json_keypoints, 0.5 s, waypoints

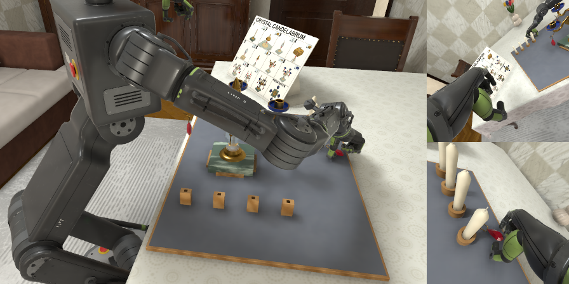R 616 -300 11, 5 7 -100, 100 1 5, 21, tips 16 22 107, 17 72 107, 6 44 74, -10 40 66, -21 39 60. L 381 331 311, 14 -11 -98, -78 60 -17, 26, tips 16 -18 106, 16 -75 107, 6 -43 74, -10 -40 66, -22 -39 59. Base. Camera -181 -834 616, 44 71 -54, 86 -52 1
{"right": {"points": [609.1, -308.0, 130.2, 594.9, -299.9, 9.5, 636.2, -299.6, 11.7], "thumb": [16.3, 21.6, 106.6], "index": [16.8, 72.2, 107.2], "middle": [6.1, 43.7, 74.3], "ring": [-10.0, 40.1, 66.0], "little": [-21.4, 39.1, 59.6]}, "left": {"points": [364.5, 344.2, 429.2, 363.0, 345.0, 307.0, 398.8, 317.2, 315.0], "thumb": [16.3, -18.3, 106.1], "index": [16.3, -75.4, 107.3], "middle": [6.3, -43.4, 74.2], "ring": [-10.3, -40.0, 65.7], "little": [-21.5, -39.0, 59.3]}, "base": [0.0, 0.0, 0.000]}

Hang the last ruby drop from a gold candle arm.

{"right": {"points": [609.4, -305.9, 127.9, 595.2, -297.7, 7.3, 636.6, -297.4, 9.5], "thumb": [16.5, 21.2, 106.8], "index": [16.8, 72.3, 107.3], "middle": [6.1, 43.7, 74.4], "ring": [-10.0, 40.2, 66.2], "little": [-21.1, 39.1, 60.2]}, "left": {"points": [364.7, 344.0, 422.4, 363.0, 344.9, 300.2, 399.0, 317.0, 308.3], "thumb": [16.2, -18.1, 106.0], "index": [16.0, -75.0, 107.2], "middle": [6.3, -43.4, 74.3], "ring": [-10.3, -40.0, 65.8], "little": [-21.4, -39.0, 59.4]}, "base": [-0.1, 0.1, 0.000]}
